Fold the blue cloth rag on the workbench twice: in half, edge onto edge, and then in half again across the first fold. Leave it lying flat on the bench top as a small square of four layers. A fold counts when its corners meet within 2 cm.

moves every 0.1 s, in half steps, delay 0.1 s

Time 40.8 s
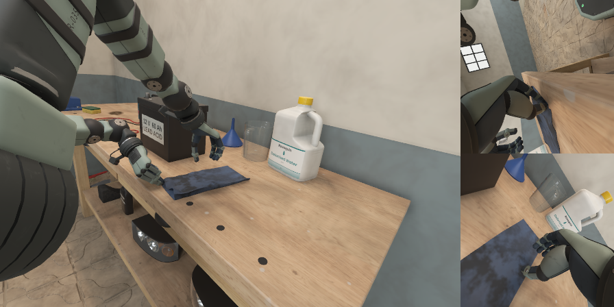C521 R488562402500600500578500562040t513513604i517565605m503566605r489566602e450472329 L457583394572567519473501596000t512467603i514457603m506463554r492464548e384538346

R493500495500478500500t500507500i500494500m500494500r500494500 Lt501501501m500500504r500501503
R489500489500460500500t500510500i500491500m500491500r500491500 Lt501501501r500501503
R484500484500440502500t500511500i500489500m500489500r500489500 Li499496502m500500503
R479502480500428502500t500510500i500489500m500488500r500489500 Lr500500502
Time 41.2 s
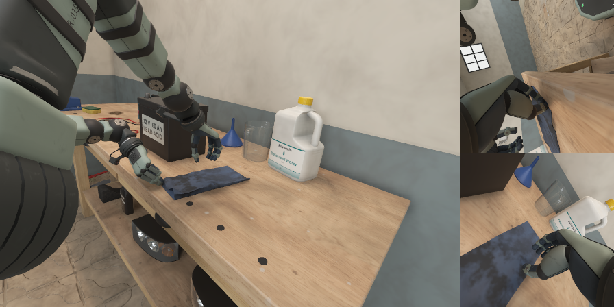C521 R486562401500600500568500573029t513518604i517560605m503560605r489561602e451470327 L457583394572567519473501596000t512467604i514456603m506463558r492466551e384538346

R477502481500422502500t500501500i500499500m500499500r500494500
R477504481502418502500t500505499i500497499m500498499r500495500 Lr500500501
R477506481502418502500t500500501i500497500m500497500r500499500 Lm500500501
R475512477502418500500t500503500r500498500
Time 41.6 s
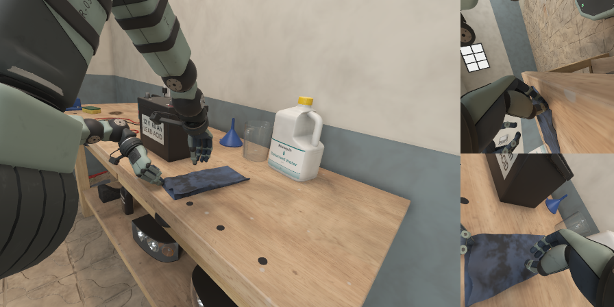C521 R483562397500600500527500596014t513525604i517553605m503553605r489551602e463466323 L457583394572567519473501596000t512468604i514456604m506463560r492466553e384538346

R464526468500420500500t500503500 Lr500500501
R455536461500426500500t500505498i500498499m500499499
R459536465500442500500t500501500i500499500m501500500
R471526475500460500500
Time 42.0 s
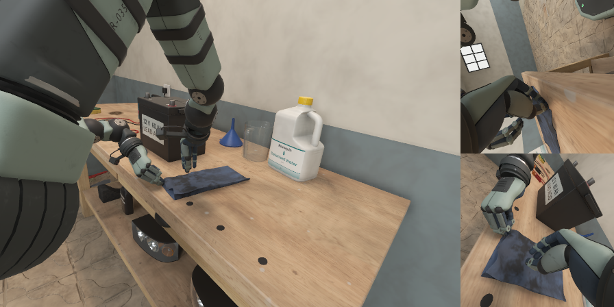C521 R475568391500600500464500593006t513529604i517549605m503549605r489549602e474469324 L457583394572567519473501596000t512468604i514456604m506463561r492466554e384538346

R486512488500480500500t500503499i500497499m500498499
R495504495t501509497i500495498m500497499
Rt500500501i500501500m499500500
Rt500497501
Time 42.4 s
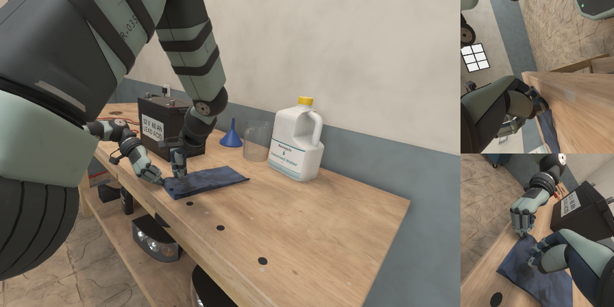C521 R472572388500600500447500585004t513531604i517547605m504548605r489549602e476471326 L457583394572567519473501596000t512468604i514456604m506463561r492466554e384538346

R500500496m500502501
R502506486
R505512477
R507516473
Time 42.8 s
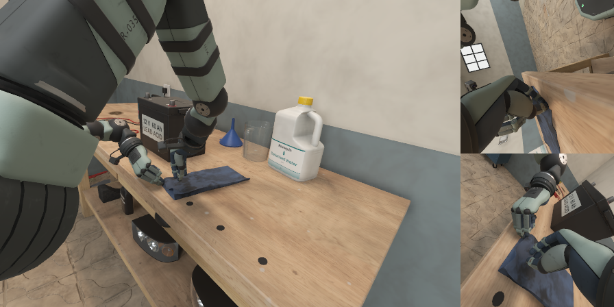C521 R472572387500600500448500585006t513530604i517548605m503549605r489549602e476471325 L457583394572567519473501596000t512468604i514456604m506463561r492466554e384538346

R507518475
R509522477
R510522481
R510524483
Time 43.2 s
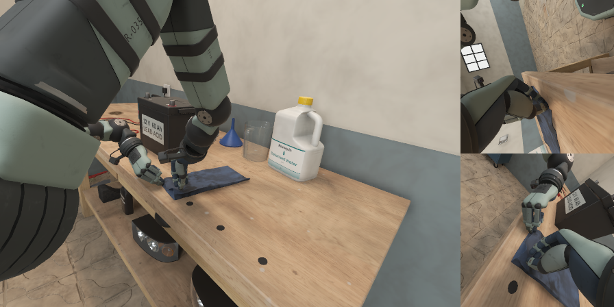C521 R474576382500600500448500585006t513530604i517549605m503549605r489549602e479472326 L457583394572567519473501596000t512468604i514456604m506463561r492466554e384538346

R508520487
R505510491
hold
hold
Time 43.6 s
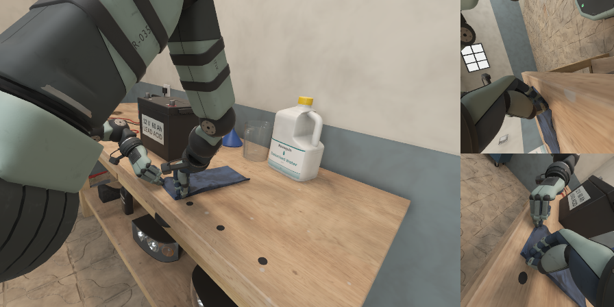C521 R476581379500600500448500585006t513530604i517549605m503549605r489549602e481474327 L457583394572567519473501596000t512468604i514456604m506463561r492466554e384538346

hold
R498500500
hold
R500502498
hold
R500502496
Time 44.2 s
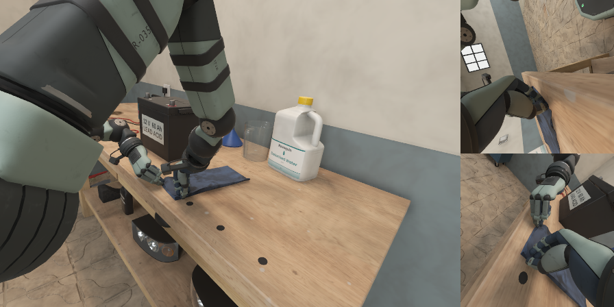C521 R476581379500600500448500585006t513530604i517549605m503549605r489549602e481474327 L457583394572567519473501596000t512468604i514456604m506463561r492466554e384538346

R501502494
R503502492
R503502492
R503500492
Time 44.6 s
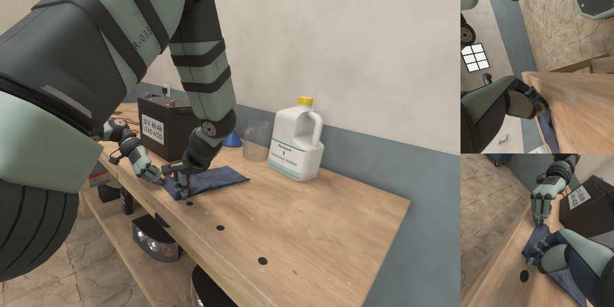C521 R476581379500600500447500585006t513530604i517549605m504549605r489549602e482474327 L457583394572567519473501596000t512468604i514456604m506463561r492466554e384538346

R503500492500500500500
R501502494i501499500
hold
hold
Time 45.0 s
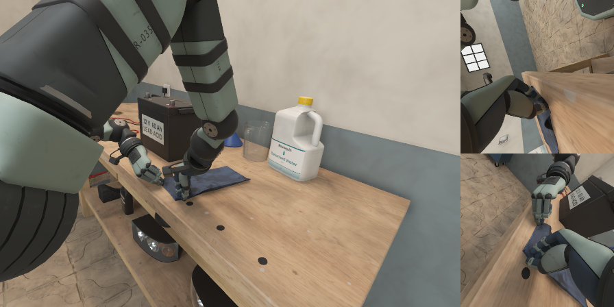C521 R477581378500600500447500585006t513530604i517549605m504549605r489549602e482474326 L457583394572567519473501596000t512468604i514456604m506463561r492466554e384538346

R500480496t500498500i500502500m500502499r500503500
R501462494t500494500i500506500m499506499r500506500
R501452494t500493501i500507500m500507500r500507500
R501454496
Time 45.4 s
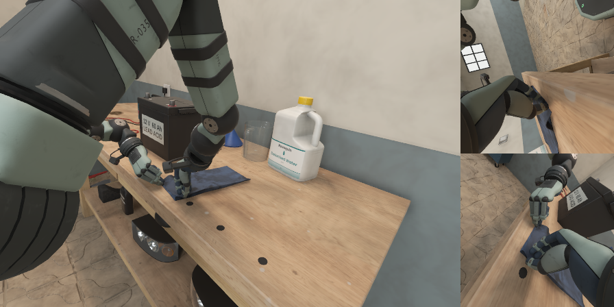C521 R477577377500600500447500585010t513528604i518551605m503551605r489551602e481471324 L457583394572567519473501596000t512468604i514456604m506463561r492466554e384538346

R500470498m500502501
Rt500499500
hold
hold
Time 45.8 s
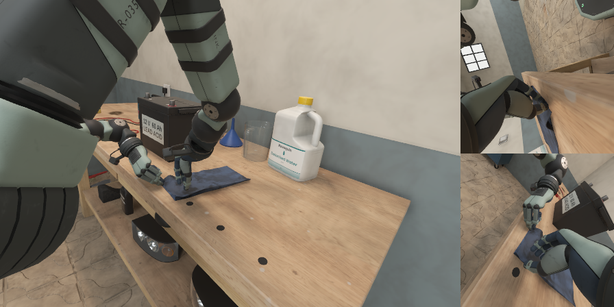C521 R478571377500600500448500585020t513523605i518556605m503556606r489556602e480468320 L457583394572567519473501596000t512468604i514456604m506463561r492466554e384538346

R498498498t500499500i499501500m500501500r500501500 L499500492
Rt500496500i499504500m500504500r500504500 L499496492
Rt500492500i500508500m500508500r500508500 L495494493t500502500i499495501m500500501
Rt500491500i500509500m500509500r500509500 L491490491t500506501i499493501r500500501
L489488489t500509500i499492500
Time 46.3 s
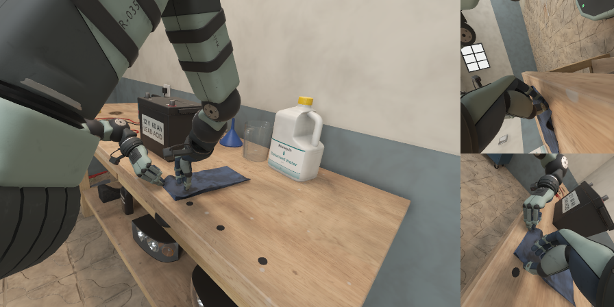C521 R478571377500600500448500585024t513521605i517558605m503558606r489558602e480467320 L457583393572567519473501596000t512468604i514454605m506463561r492466554e382537347

R498496500500502500500i500503500 L486486488t501502500i500499500
R501492508500514500500 L486482486t501503500i500498500
R506484519500528500500 L484476486t500505500i500495500
R510474533500548500500 L477464481t500508500i500491500
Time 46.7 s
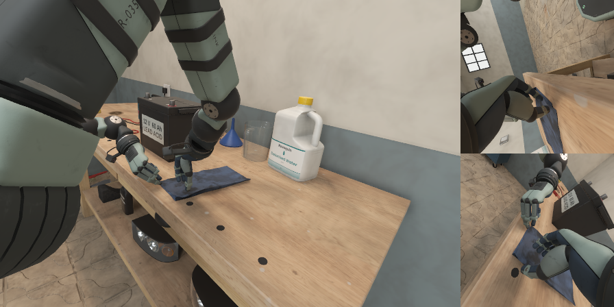C521 R478571378500600500451500587039t513513605i518566605m503566606r489566602e479467319 L455580392572567519473501596006t513474604i513448605m506463562r492466555e375530350

R514468545500564498500 L471452477500498500500t500501500i500499500
R514470547500570498500 L465442474497486504500t500501500i500499500
R514476545500570498500 L460440473491468509500t500503500i500497500
R513484539500568500500 L458436471486450514500t500508500i500492500
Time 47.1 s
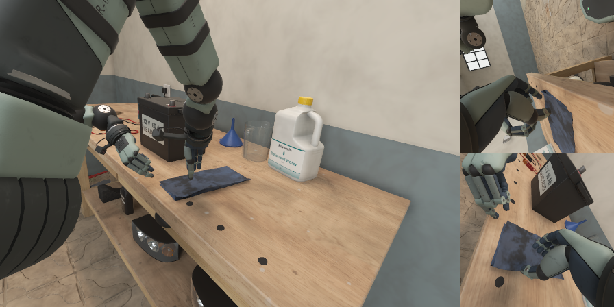C521 R481565386500600500490500599040t513513605i518566605m503566606r489566602e469464319 L450572388570568522469502595012t513478604i513443605m506463562r492466555e364516352

R513488537500566500500 L456436469482438518500t500508500i500492500
R512492535500566500500 L454434470480432521500t500506500
R512494535500566498500 L452434472480432521500
R512494535500566498500 L452434474480434521500
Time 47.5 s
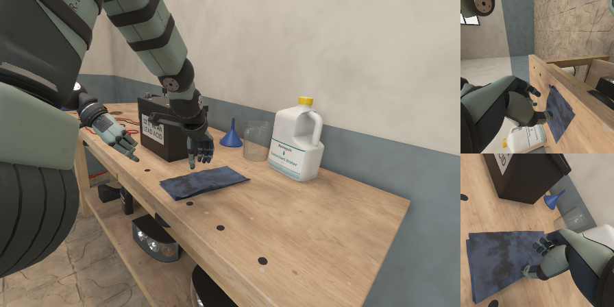C521 R484563395499600500537501593040t513513605i518566605m503566606r489566602e457466323 L440558383548579538432506573024t513486604i513435605m506463562r492466555e350492346

R512494533500562498500 L457436477480436521500
R509496527502548500500 L466448482484448516500
R506496517502534500500 L476464487489462511500
R503498508500518500500 L487482492495480507500
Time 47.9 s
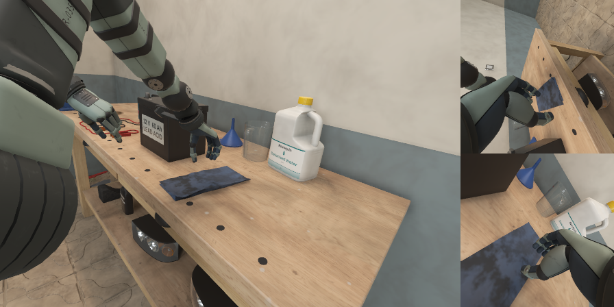C521 R486562402500600500572500569040t513513605i518566605m503566606r489566602e449471329 L430546380518589542407502536026t512487604i513435605m506463562r492466555e344476334

hold
hold
R500498498500500500500
hold
hold
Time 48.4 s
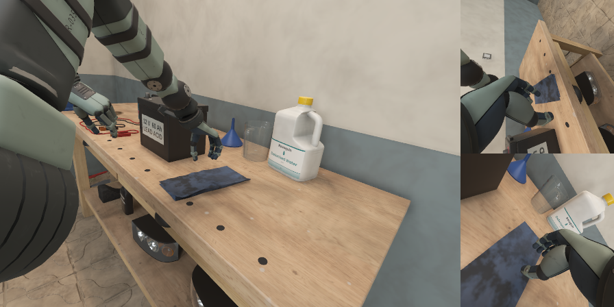C521 R486562403500600500578500563040t513513605i518566605m503566606r489566602e448473330 L428544379511591541404500527026t512487604i513435605m506463562r492466555e344473331

hold
L501500496
hold
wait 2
R500510498
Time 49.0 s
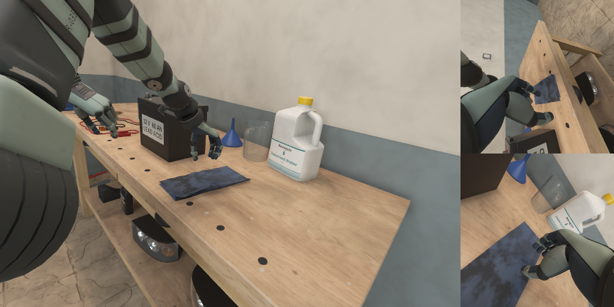C521 R487561403500600500578500563040t513513605i518566605m503566606r489566602e448473330 L429544379511591541404500528026t512487604i513435605m506463562r492466555e344473331

R502530500500502500500
R506554499500504500500
R508570501500506500500
R506572501
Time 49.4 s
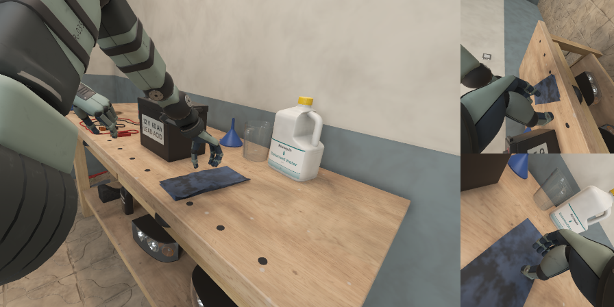C521 R487568403499600500579501562040t513513605i518566605m503566606r489566602e449476333 L429544378511591541404500528026t512487604i513435605m506463562r492466555e344473331

R504562500
R502544498
R500522496
R498510496
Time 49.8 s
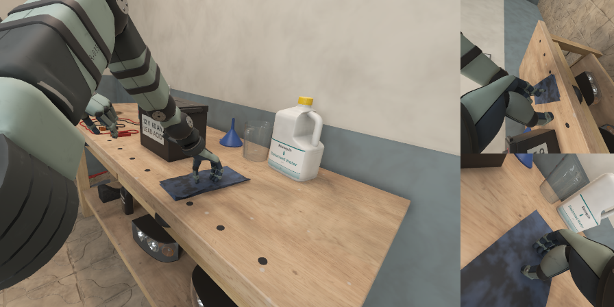C521 R488581404500600500580500560039t513513605i518565605m503565605r489566602e450483339 L429544379511591541404500528026t512487604i513435605m506463562r492466555e344473331

hold
R498508496
hold
hold
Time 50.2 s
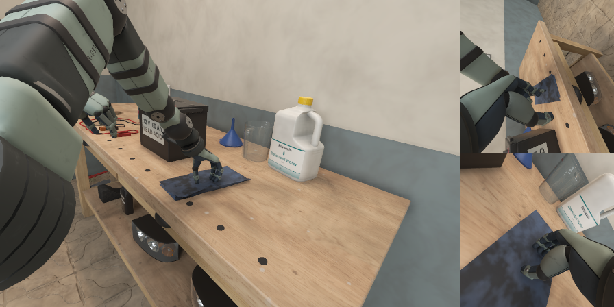C521 R488581404500600501580499560039t513513605i518565605m503565605r489566602e450484340 L428544378511590541404500528026t512487604i513435605m506463562r492466555e344473331

Ri500501500
Rm501501500
Rt500505500i500497500m500497500r500497500
R498506496i500495500m500495500r500495500
Rt500505500
Rt500505500i500495500m500496500r500495500
Rt500505500i500495500m500496500r500495500
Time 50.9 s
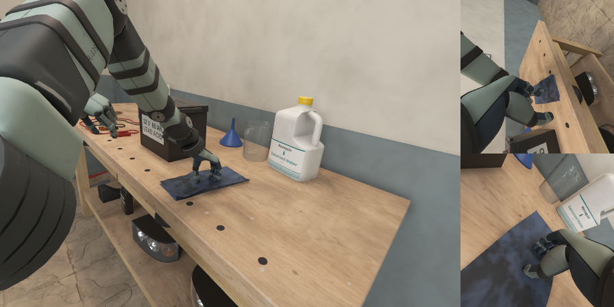C521 R488581404500600500580500560033t512516605i517562605m503561605r489562602e450484340 L428544378511591541404500528026t512487604i513435605m506463562r492466555e344473331

R500504496i500495500m500496500r500495500
Rt500506499i500495500m500496500r500495500
Rt500506499i500495500m500496500r500495500
Rt500506500i500495500m500496501r500495500
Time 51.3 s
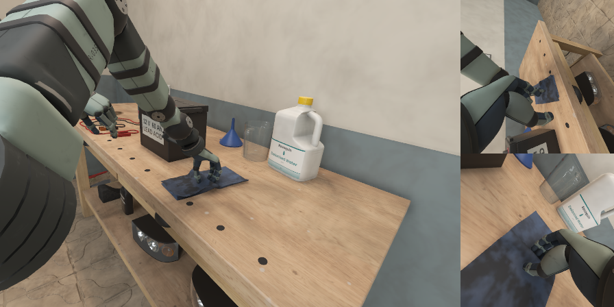C521 R488581404500600500580500560024t512520605i517557605m503557605r489556602e450484340 L429544378511591541404500528026t512487604i513435605m506463562r492466555e344473331

Ri500495500m500496500r500495500
R497506494t500503500i500495500m500495500r500495500
Rt500505500i500495500m500495500r500495500
Rt500505500i500495500m500495500r500495500
